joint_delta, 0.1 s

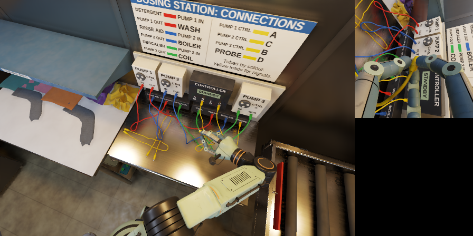R joints 41 24 84 70 100 -69, 496 -128 1250, 37 87 -33, 79 -11 61, 10, tips 0 -13 147, 11 6 146, -11 6 147. Torso joints 280. Base. Camera 199 -141 1909, 44 20 -88, 38 -93 -2

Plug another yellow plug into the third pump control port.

R520505500545438516490t500503498i495498498m505498498 B500500500
